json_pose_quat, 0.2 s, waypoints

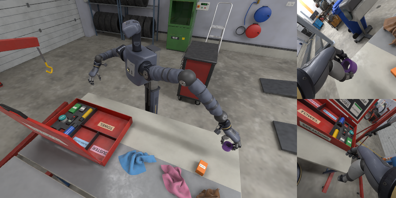R 365 -280 183, 0 0 -100, 92 39 0, 79, tips 15 -1 124, 21 94 126, 4 94 125, -13 95 122, -27 93 108. L -80 864 169, -1 7 -100, 29 -96 -7, 47, tips 15 -14 124, 21 -75 126, 4 -76 125, -12 -69 122, -27 -71 109. Base. Camera 607 938 982, -43 -60 -67, -82 58 1
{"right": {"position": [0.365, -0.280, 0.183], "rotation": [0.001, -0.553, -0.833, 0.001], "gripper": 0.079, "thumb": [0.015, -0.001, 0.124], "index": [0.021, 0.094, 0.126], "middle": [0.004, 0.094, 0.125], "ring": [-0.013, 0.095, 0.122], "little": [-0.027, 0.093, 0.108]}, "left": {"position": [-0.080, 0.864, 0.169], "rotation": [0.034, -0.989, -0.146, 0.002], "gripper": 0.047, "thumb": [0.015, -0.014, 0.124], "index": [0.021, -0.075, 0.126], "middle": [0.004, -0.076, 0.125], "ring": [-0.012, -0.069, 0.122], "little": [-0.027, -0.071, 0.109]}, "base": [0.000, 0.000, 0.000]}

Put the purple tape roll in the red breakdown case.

{"right": {"gripper": 0.080, "thumb": [0.015, 0.000, 0.124], "little": [-0.028, 0.096, 0.107]}, "left": {"position": [-0.069, 0.859, 0.169], "rotation": [0.034, -0.989, -0.146, 0.003], "gripper": 0.032, "thumb": [0.016, -0.032, 0.121], "index": [0.021, -0.063, 0.124], "middle": [0.004, -0.070, 0.124], "ring": [-0.012, -0.069, 0.121]}}
